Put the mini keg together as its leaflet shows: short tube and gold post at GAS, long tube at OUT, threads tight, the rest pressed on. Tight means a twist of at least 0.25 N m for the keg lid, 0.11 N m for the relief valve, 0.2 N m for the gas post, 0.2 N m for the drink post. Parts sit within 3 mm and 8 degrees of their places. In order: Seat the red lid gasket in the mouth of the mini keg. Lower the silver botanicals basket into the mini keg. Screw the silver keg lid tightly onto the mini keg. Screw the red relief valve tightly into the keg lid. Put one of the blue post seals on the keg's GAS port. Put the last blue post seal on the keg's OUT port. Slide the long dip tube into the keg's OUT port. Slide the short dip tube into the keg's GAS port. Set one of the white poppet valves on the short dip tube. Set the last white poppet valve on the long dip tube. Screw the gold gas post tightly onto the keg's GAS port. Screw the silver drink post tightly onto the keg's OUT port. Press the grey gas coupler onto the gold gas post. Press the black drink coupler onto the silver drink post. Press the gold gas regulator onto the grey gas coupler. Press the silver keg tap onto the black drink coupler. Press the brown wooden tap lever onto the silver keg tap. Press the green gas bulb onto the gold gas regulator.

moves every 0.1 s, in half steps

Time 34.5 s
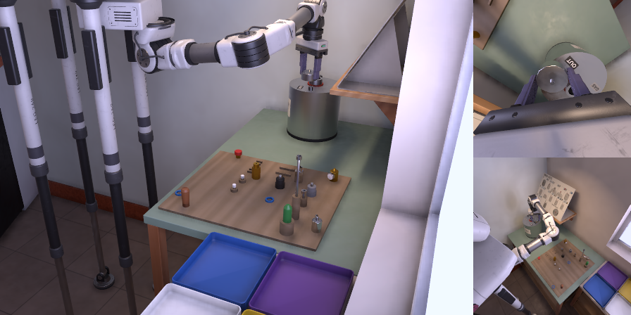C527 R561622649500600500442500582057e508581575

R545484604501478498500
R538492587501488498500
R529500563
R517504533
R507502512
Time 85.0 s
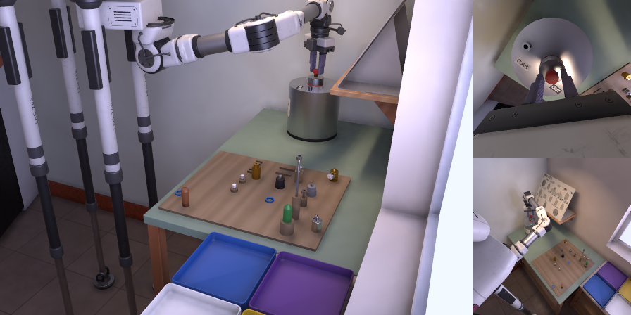C527 R570625666500600500554499416033e516575594

hold
hold
hold
R501500498500508500500
R501500498500546500500
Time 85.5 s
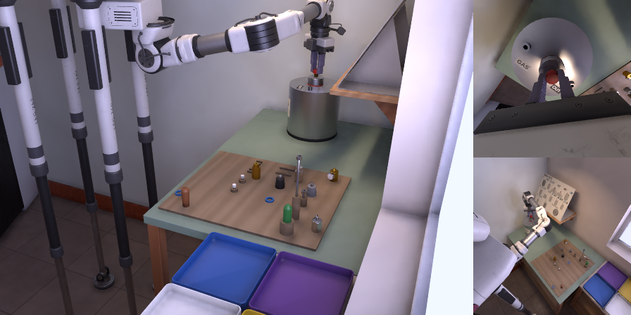C527 R570625666500600500550500413024e516575594

R501500498500588500500
R501500498500612500500e496490498
R501500498500616500500
R501500498500616500500
R501500498501618498500
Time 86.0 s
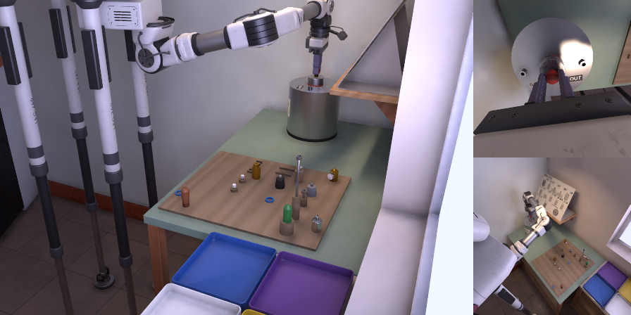C527 R570625666500600500465500406024e515572594

R501500498500618500500
R501500498500616500500
R500500500500616500500
R500500500498618499500
R500500500498618499500
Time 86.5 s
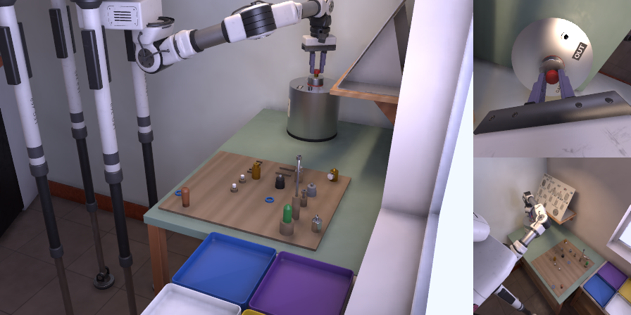C527 R569625666500600500400500492025e513566595

R500500500500610500500
R500500500500574500500
R500500500500532500500
hold
hold
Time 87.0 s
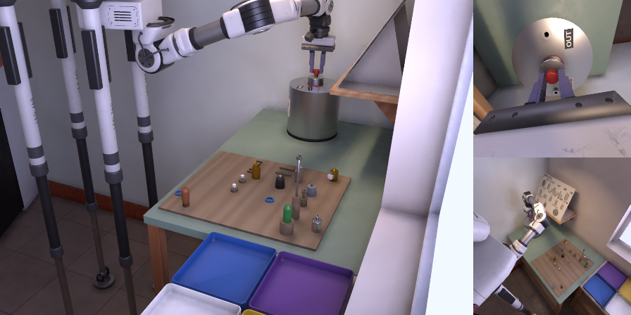C527 R569625666500600500406501533024e512562596

R502500501500502500515
R502500501500502500512
hold
hold
hold
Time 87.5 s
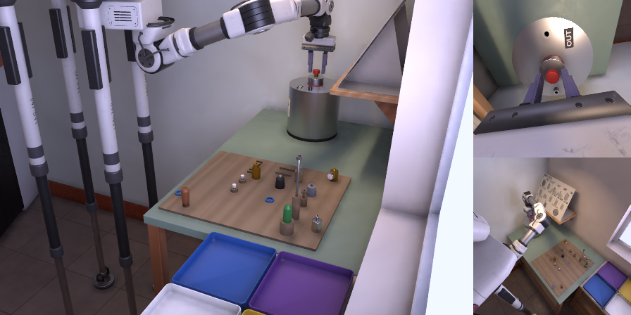C527 R570625666500600500406501534036e512562596

hold
hold
R500486500
R497474492500500500508
R487472463
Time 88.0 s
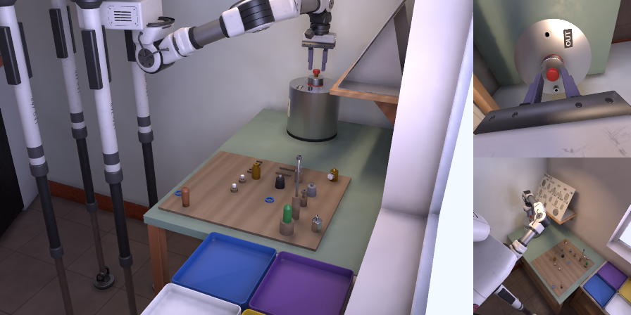C527 R569621665501600500406501534036e512561596

R475486428500498500500e472504429
R469506405500496500500e467524404
R465524398500494500500e461528401
R465534398500494500500
R464540400500492500500
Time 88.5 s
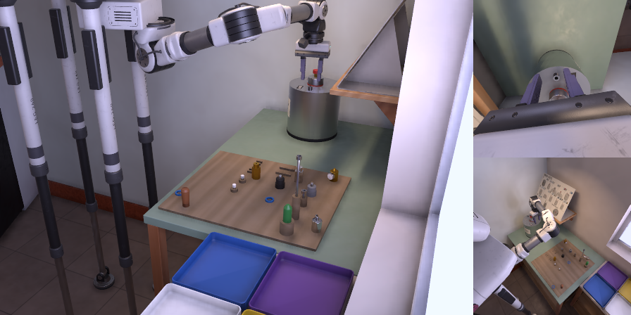C527 R560625641501600500405501530044e502564575

R465544398500492500500
R465546398499492502500
R467544399499492502500
R466546401499492502500
R466546401500492500500
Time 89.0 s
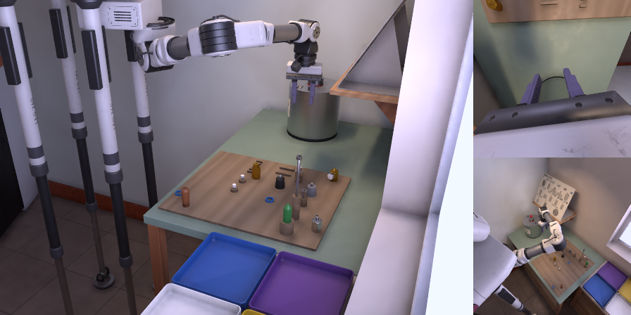C527 R551637615501600500403501523044e486569556

R464546400500492500500e431530440
R464544400499492502500
R464544400499490502500
R464544400500490500500
R464542400500492500500
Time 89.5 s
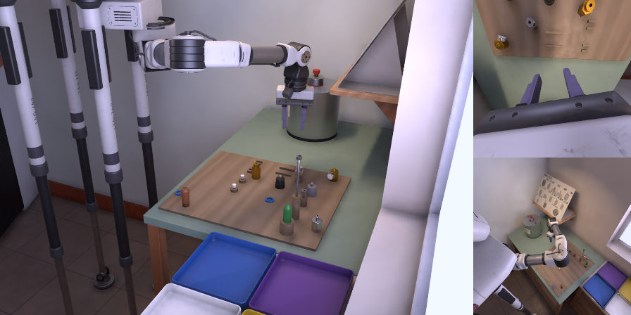C527 R541649589501600500401501515044e467576543

R465542398500492500500
R464542400499492502500
R462544399499492502500
R462542399500492500500
R463542398500494500500
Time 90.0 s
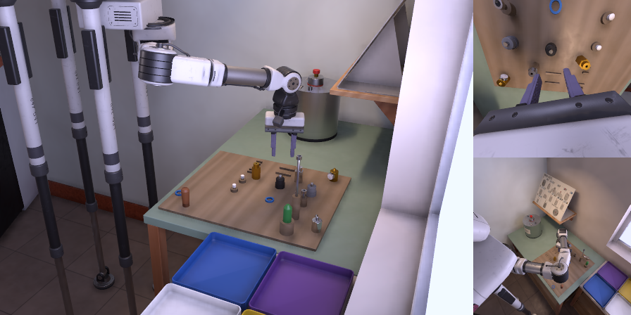C527 R532658566500600500400500508044e449581536

R462542399500494500500e440530486
R463546402498494499500
R466546406498494499500
R472540424
R479534447
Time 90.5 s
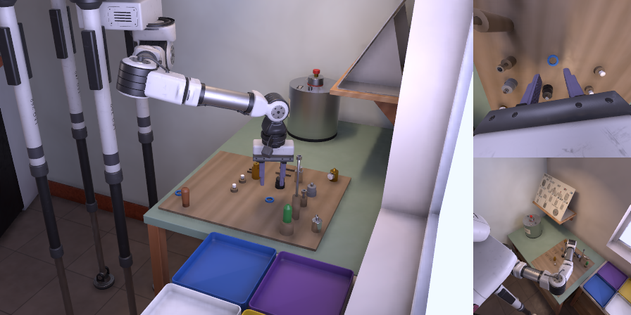C527 R523669543500600500400500503044e436588534

R489520472
hold
hold
hold
R500522500
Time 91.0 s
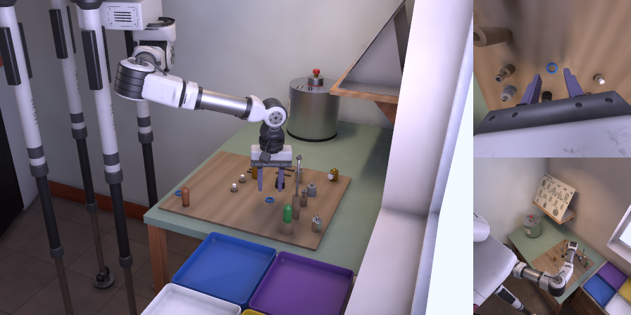C527 R521672539500600500400500503044e434589534

R501540498
R500542500
R502528501
R500518500
R500510500
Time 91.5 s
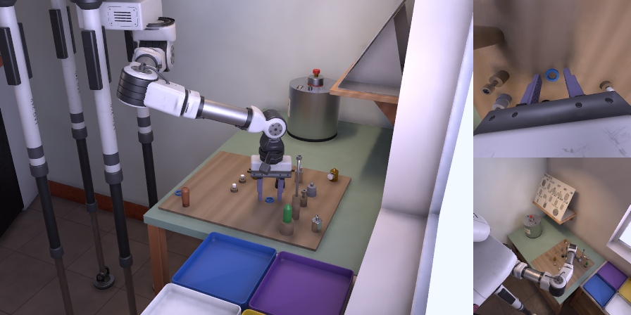C527 R521680539500600500400500503044e436594533

R500506500
hold
hold
R500500500500500500468
hold
